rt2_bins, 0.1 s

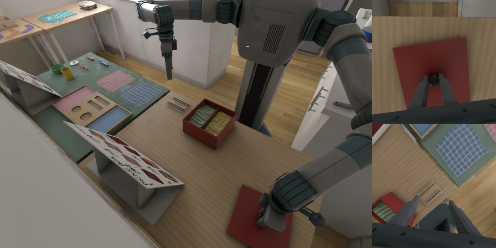R 437 -336 216, -1 0 -100, -78 -63 0, 81. L 741 331 26, 0 0 -100, 99 16 0, 27. Base. Camera 1027 232 722, -52 -42 -75, -60 80 -3

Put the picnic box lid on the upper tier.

0 128 128 128 128 128 128 93 127 128 134 128 128 128 213 128 128 128
